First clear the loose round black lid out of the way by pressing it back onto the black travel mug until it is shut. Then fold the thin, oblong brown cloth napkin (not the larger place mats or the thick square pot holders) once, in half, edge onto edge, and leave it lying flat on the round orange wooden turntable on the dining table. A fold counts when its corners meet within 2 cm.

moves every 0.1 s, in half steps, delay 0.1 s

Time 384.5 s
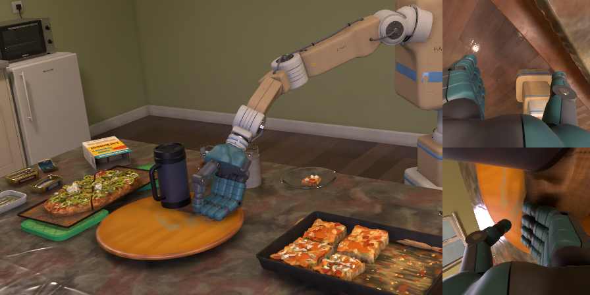C517 R474657635448570451550572548025t500475680i543525684m514525684r486525684l457525684e546592740 L771653618501600502401501487157t500597680i543407683m514407683r486407683l457407683e771613695

R507464508501498502500t500497500i500502500m500501500r500501500l500500499
R510468513505494502500t500494500i500503500m500503500r500503500l500503500
R512476519510492505500t500497500i500499500m500499500r500499500l500499500
R514478518512490504500t500493500i500504500m500504500r500504500l500504500
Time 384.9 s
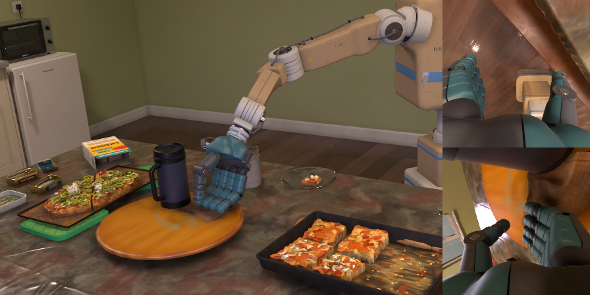C517 R476651637448571452547571553032t500470680i543528684m514528684r486528684l457528684e544586743 L771653618500600502401501487157t500597680i543407683m514407683r486407683l457407683e771613695

R514478518515490505500t500498500i500501500m500501500r500501500l500501500
R514482520515490505500t500493500i500506500m500506500r500506500l500506500
R516486519513490506500t500499500i500501500m500501500r500501500l500501500
R514486520515488505500t500494500i500506500m500506500r500506500l500506500
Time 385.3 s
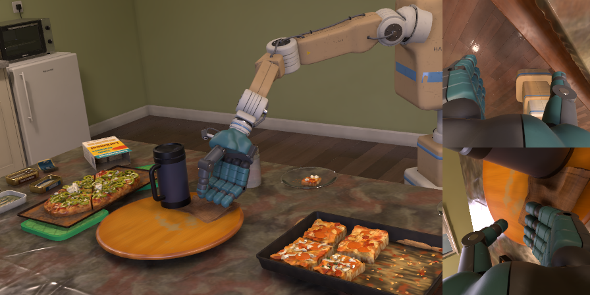C517 R479649640449574455540566564040t500466681i543532684m514532684r486532684l457532684e543579745 L771653618500600502401501487157t500597680i543407683m514407683r486407683l457407683e771613695

R514486520514488503500t500499500i500501500m500501500r500501500l500501500
R514486520515490505500t500493500i500506500m500506500r500506500l500506500
R514486520513490506500t500499500i500500499m500500499r500500499l500500499
R514486518513490506500t500494500i500505500m500505500r500505500l500505500
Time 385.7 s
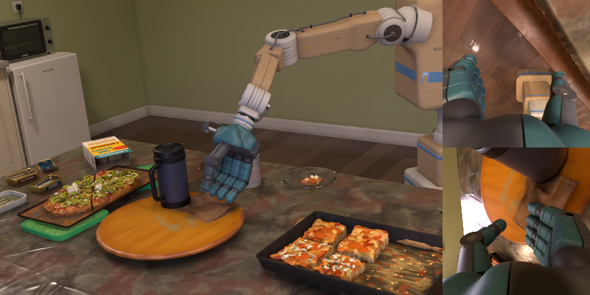C517 R482647643450576459532560573047t500462681i543535684m514535684r486535684l457535684e542573747 L771653618500600502401501487157t500597680i543407683m514407683r486407683l457407683e771613695

R513486521515490505500t500499500i500501500m500501500r500501500l500501500
R514486520514490503500t500493500i500506500m500506500r500506500l500506500
R513486521514490503500t500499500i500501500m500501500r500501500l500501500
R513486521513490506500t500493500i500506500m500506500r500506500l500506500
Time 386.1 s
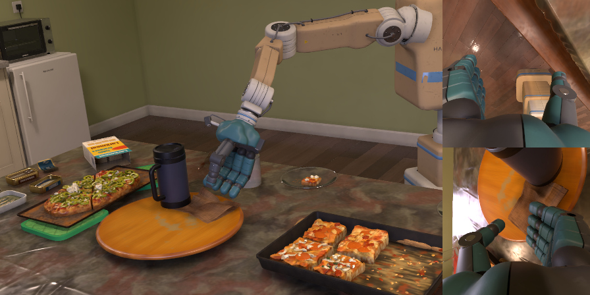C517 R484645647451579464524552582054t500459681i543539684m514539684r486539684l457539684e542567747 L771653618500600502401501487157t500597680i543407683m514407683r486407683l457407683e771613695

R513486521513490506500t500498500i500501500m500501500r500501500l500501500
R509486522515490505500t500493500i500506500m500506500r500506500l500506500
R503488523515488505500t500498500i500501500m500501500r500501500l500501500
R501492525515488505500t500493500i500506500m500506500r500506500l500506500
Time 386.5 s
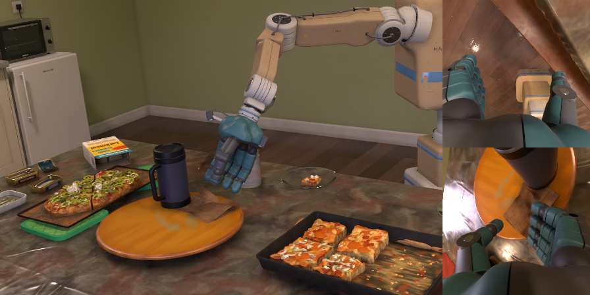C517 R486644650450581468515544589062t500455681i543543684m514543684r486543684l457543684e542561746 L771653618500600502401501487157t500597680i543407683m514407683r486407683l457407683e771613695

R500492526515490505500t500498500i500501500m500501500r500501500l500501500
R499492524513490506500t500493500i500506500m500506500r500506500l500506500
R497492525513490506500t500498500i500501500m500501500r500501500l500501500
R495492526515490505500t500493500i500506500m500506500r500506500l500506500
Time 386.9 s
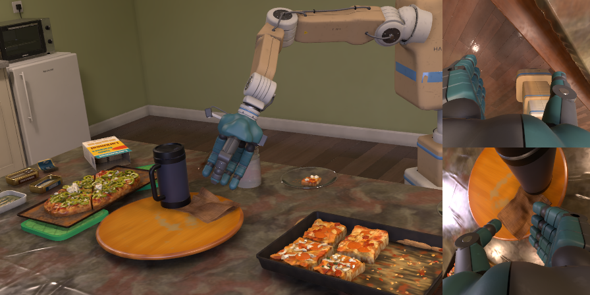C517 R485644654449582473505535594069t500451681i543546684m514546684r486546684l457546684e543558746 L771653618500600502401501487157t500597680i543407683m514407683r486407683l457407683e771613695

R495492526515490505500t500498500i500501500m500501500r500501500l500501500
R495494526513490506500t500493500i500507500m500507500r500507500l500507500
R495494526513490506500t500498500i500501500m500501500r500501500l500501500
R495492526513490506500t500493500i500507500m500507500r500507500l500507500
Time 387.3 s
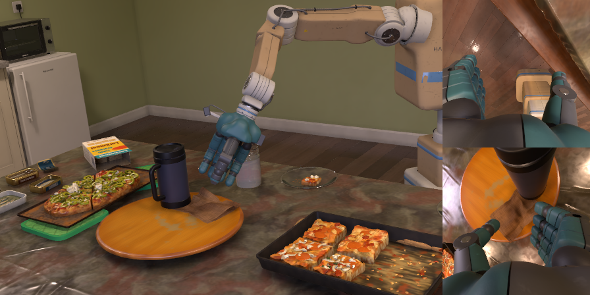C517 R483644658448582477498526597076t500448681i543550684m514550684r486550684l457550684e543556746 L771653618500600502401501487157t500597680i543407683m514407683r486407683l457407683e771613695

R496492527515490505500t500498500i500501500m500501500r500501500l500501500
R498492527515490505500t500493500i500507500m500507500r500507500l500507500
R497492525513490506500t500498500i500501500m500501500r500501500l500501500
R495494526513490506500t500493500i500507500m500507500r500507500l500507500
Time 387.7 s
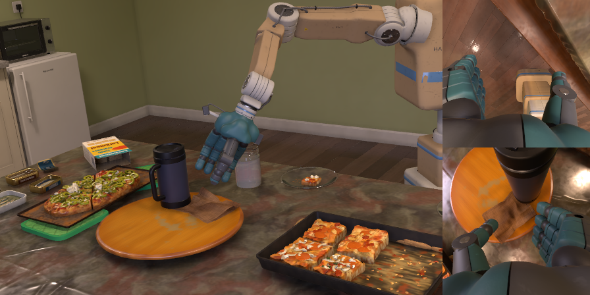C517 R482645662447583482488513598086t500443681i543555684m514555684r486555684l457555684e543554746 L771653618500600502401501487157t500597680i543407683m514407683r486407683l457407683e771613695

R494494528513490506500t500498500i500501500m500501500r500501500l500501500
R486490525512492504500t500492500i500507500m500507500r500507500l500507500
R476486520510494503500t500488500i500510500m500510500r500510500l500510500
R469486519507494502500t500483500i500516500m500516500r500516500l500516500
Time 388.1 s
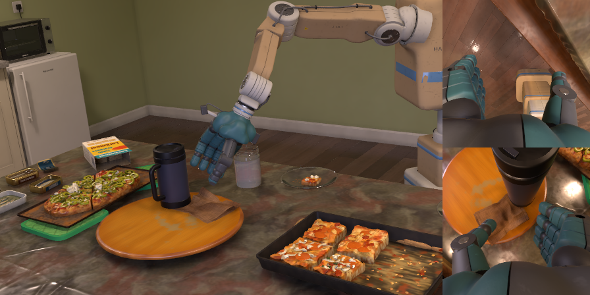C517 R478644666445583486482504598097t500438681i543560684m514560684r486560684l457560684e543555746 L771653618500600502401501487157t500597680i543407683m514407683r486407683l457407683e771613695

R466486518506494504500
R469486514503496503500
R476486510t500495499
R479486506
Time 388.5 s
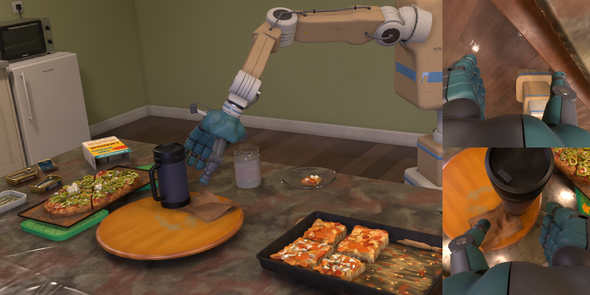C517 R471643667445583487478501598122t500425681i543573684m514573684r486573684l457573684e542559747 L771653618500600502401501487157t500597680i543407683m514407683r486407683l457407683e771613695

R481488505
R488490507
hold
hold
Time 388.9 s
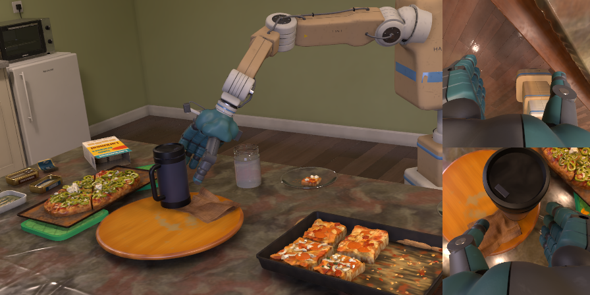C517 R467642667445583487478501598123t500424680i543573684m514573684r486573684l457573684e542562746 L771653618500600502401501487157t500597680i543407683m514407683r486407683l457407683e771613695

hold
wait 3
R503492507
hold
hold
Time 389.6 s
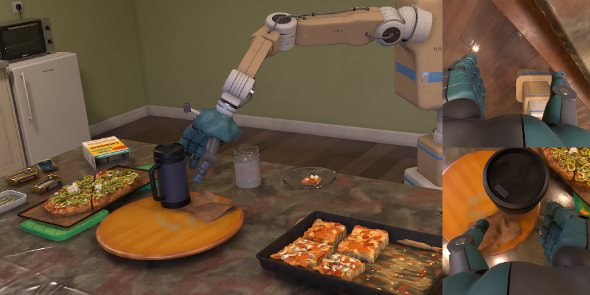C517 R467642667445582487478501598123t500424680i543573684m514573684r486573684l457573684e542562747 L771653618500600502401501487157t500597680i543407683m514407683r486407683l457407683e771613695

hold
R491490504
R478488500
R468486495500500500500
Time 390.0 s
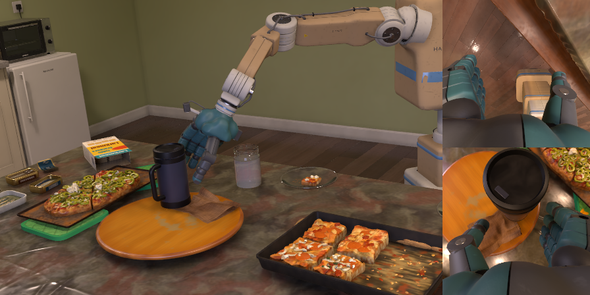C517 R466641667444582487478501598123t500424680i543573684m514573684r486573684l457573684e542563746 L771653618500600502401501487157t500597680i543407683m514407683r486407683l457407683e771613695

R463486493t500502500i500499500m500499500r500499500l500499500
R463486493t500504501
R465486494t500502500
R471486497t500503501
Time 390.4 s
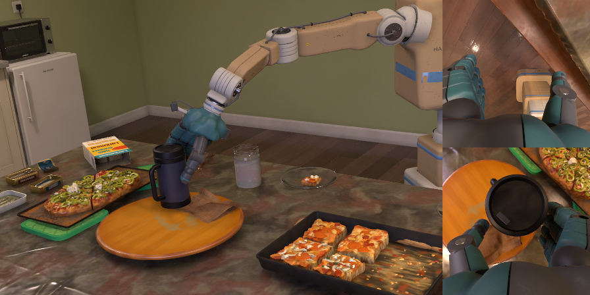C517 R458639665445583487478500598122t500425680i543572684m514572684r486572684l457572684e543573741 L771653618500600502401501487157t500597680i543407683m514407683r486407683l457407683e771613695

R478490498t500509501i500497500m500497500r500497500l500497500
R487492501t500504500i500496500m500496500r500496500l500496500
R496494501i500496500m500496500r500496500l500496500
R500492504t500499500i500501500m500501500r500501500l500501500
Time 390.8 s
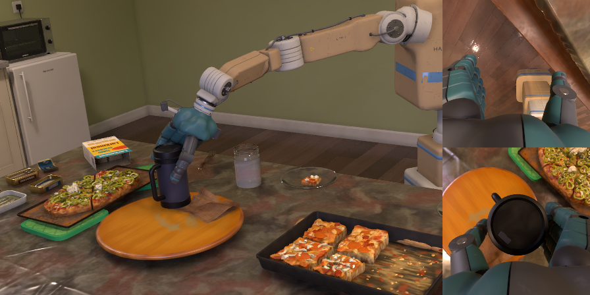C517 R452638663445583487478501598114t500430681i543570684m514570684r486570684l457570684e545578733 L771653618501600502401501487157t500597680i543407683m514407683r486407683l457407683e771613695

Rt500507500i500497500m500497500r500497500l500497500
Rt500501500i500498500m500498500r500498500l500498500
Rt500503500i500496500m500496500r500496500l500496500
Ri500496500m500496500r500496500l500496500
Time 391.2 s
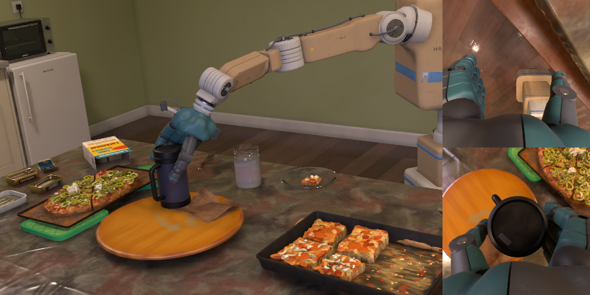C517 R452638663445582487478501598108t500433681i543566684m514566684r486566684l457566684e545578734 L771653618500600502401501486157t500597680i543407683m514407683r486407683l457407683e771613695

Rt500503500i500499500m500499500r500499500l500499500
Rt500511500i500497500m500497500r500497500l500497500
Rt500500499i500500499m500500499r500500499l500500499
Rt500506500i500496500m500496500r500496500l500496500
Rt500496500i500499500m500499500r500499500l500499500
Rt500500499i500497500m500497500r500497500l500497500
Rt500501500i500499500m500499500r500499500l500499500
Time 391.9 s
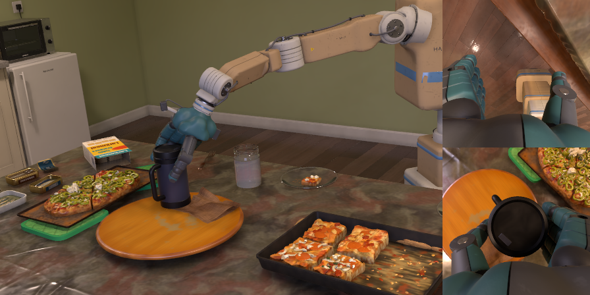C517 R452638663445582487478501598099t500438680i543562683m514562683r486562683l457562683e545578734 L771653618500600502401501487157t500597680i543407683m514407683r486407683l457407683e771613695

Rt500506500i500498500m500498500r500498500l500498500
Rt500503500i500495500m500495500r500495500l500495500
Rt500506500i500497500m500497500r500497500l500497500
Rt500513499i500494500m500494500r500494500l500494500
Rt500503500i500496500m500496500r500496500l500496500
Rt500502500i500498500m500498500r500498500l500498500
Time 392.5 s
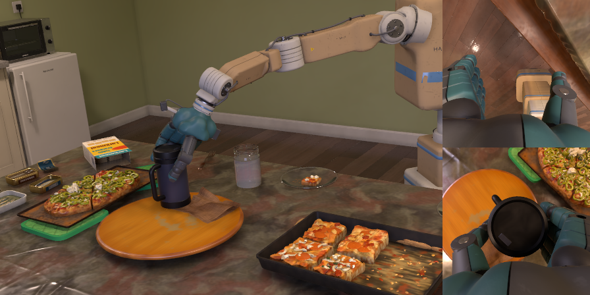C517 R452638663445582487478501598086t500445680i543557683m514557683r486557683l457557683e545578734 L771653618500600502401501487157t500597680i543407683m514407683r486407683l457407683e771613695

Rt500505500i500496500m500496500r500496500l500496500
Rt500511499i500493500m500493500r500493500l500493500
Rt500516498i500492500m500492500r500492500l500492500
Rt500513499
Rt500515499i500492500m500492500r500492500l500492500
Rt500523496i500489499m500489499r500488499l500489499
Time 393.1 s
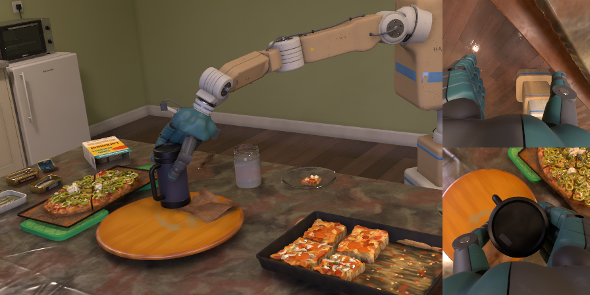C517 R452638663445582488478500598079t500448680i543553684m514553684r486553684l457553684e545578734 L771653618500600502401501487157t500597680i543407683m514407683r486407683l457407683e771613695

Rt500524496i500488499m500488499l500488499
Rt500525496r500488499
Ri500488499
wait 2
R504480505
R506466504
R510456503
R520456501
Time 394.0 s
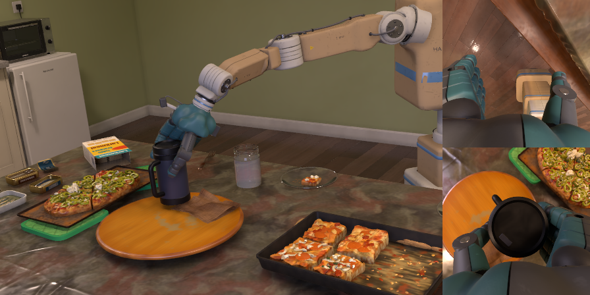C517 R452634663445582487478501598079t500448680i543553684m514553684r486553684l457553683e545576734 L771653618501600502401501487157t500597680i543407683m514407683r486407683l457407683e772613695

R530456495
R539460489
R548470485
R555482482
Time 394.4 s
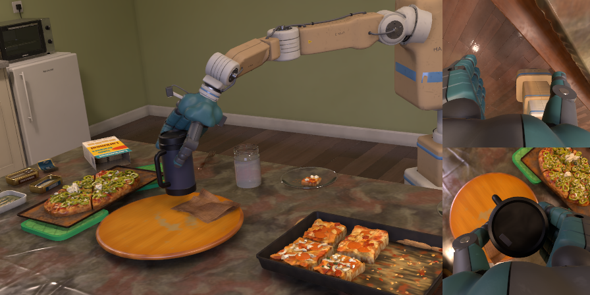C517 R460627659444582487479500598079t500448680i543553684m514553684r486553684l457553683e543568737 L771653618500600502401501487157t500597680i543407683m514407683r486407683l457407683e772613695

R559488481
R559492481
R559492481500502500500
R560492478
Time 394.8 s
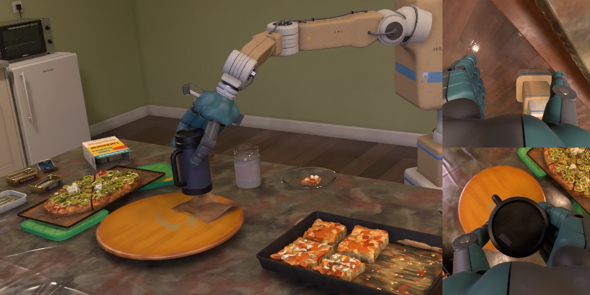C517 R472626654444582488479500598079t500448680i543553684m514553683r486553684l457553683e543566738 L771653618501600502401501487157t500597680i543407683m514407683r486407683l457407683e771613695

R560494478499500498500
R560494478
R560494478
R560494478500498500500
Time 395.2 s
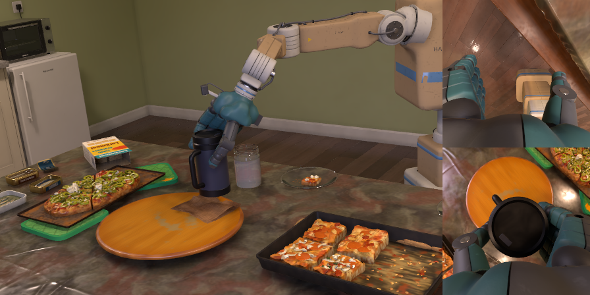C517 R485626648444582488480500598079t500448680i543553684m514553683r486553684l457553683e544569737 L771653618501600502401501487157t500597680i543407683m514407683r486407683l457407683e771613695

R559496481500496500500
R559496481499494498500
R559498481499494498500
R561500480500494500500
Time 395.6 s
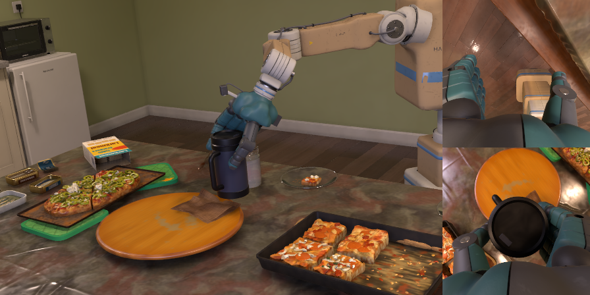C517 R496626643445582487477500597079t500448680i543553684m514553683r486553684l457553683e544571735 L771653618501600502401501487157t500597680i543407683m514407683r486407683l457407683e771613695

R558498479500494500500
R558500479499494498500
R559502481499494498500
R557506482500494500500
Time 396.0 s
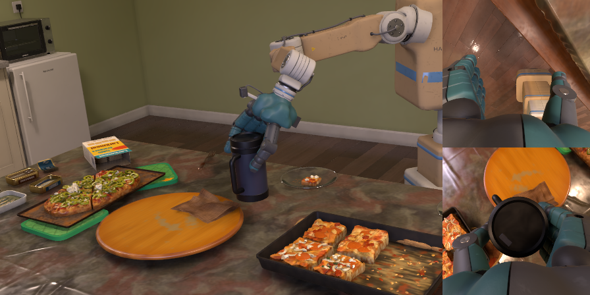C517 R510628637446583484472500596079t500448680i543553684m514553684r486553684l457553683e546580731 L771653618501600502401501487157t500597680i543407683m514407683r486407683l457407683e771613695

R551512482498494501500
R545520484498494501500
R531534492
R518544497
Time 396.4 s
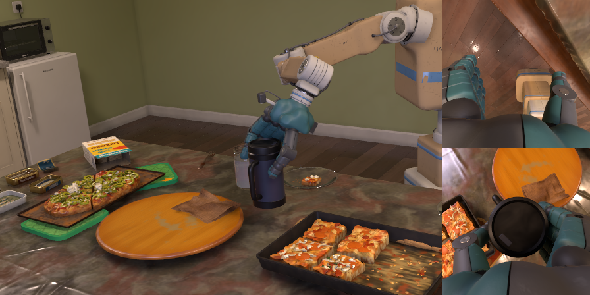C517 R519633633446582482468500595079t500448680i543553684m514553683r486553684l457553683e549589728 L771653618501600502401501487157t500597680i543407683m514407683r486407683l457407683e771613695

R507544502
R503536503
R504528505
R504522505
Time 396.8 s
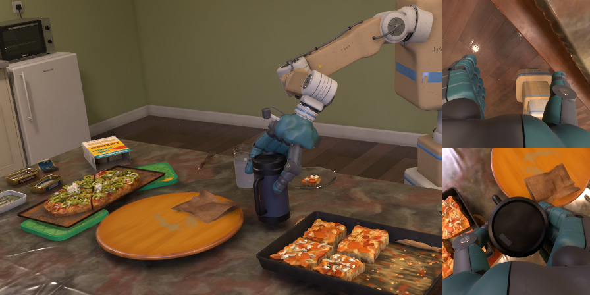C517 R520643633446582482469500595079t500448680i543553684m514553684r486553684l457553683e551596728 L771653618500600502401501487157t500597680i543407683m514407683r486407683l457407683e771614695

R503510503
hold
hold
hold
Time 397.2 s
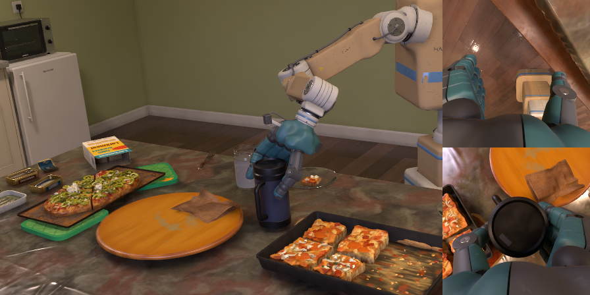C517 R520645632446582482468500595079t500448680i543553684m514553684r486553684l457553683e551598728 L771653618500600502401501487157t500597680i543407683m514407683r486407683l457407683e771614695

hold
R500494504
R499494503
hold
R501494502
hold
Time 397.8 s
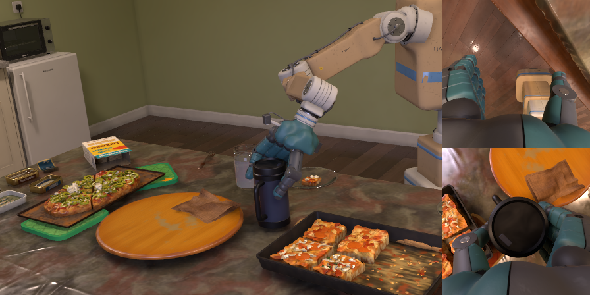C517 R520645632446582482468500595079t500448680i543553684m514553683r486553684l457553683e551598727 L771653618500600502401501487157t500597680i543407683m514407683r486407683l457407683e771613695

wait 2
R501496504
R501500504
R501502504
R501502504
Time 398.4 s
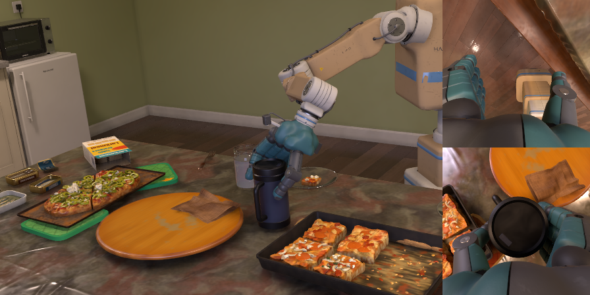C517 R520646632446582482468500595079t500448680i543553684m514553683r486553684l457553683e552599727 L771653618500600502401501487157t500597680i543407683m514407683r486407683l457407683e771613695

R503500503
R503500503
R501500504
R501494504
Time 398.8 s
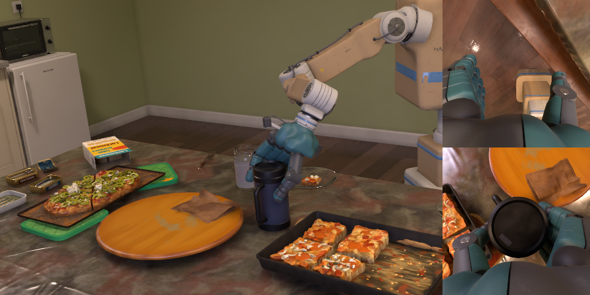C517 R520647632446582482468500595079t500448680i543553683m514553683r486553683l457553683e552600727 L771653618500600502401501487157t500597680i543407683m514407683r486407683l457407683e771613695

hold
hold
hold
hold
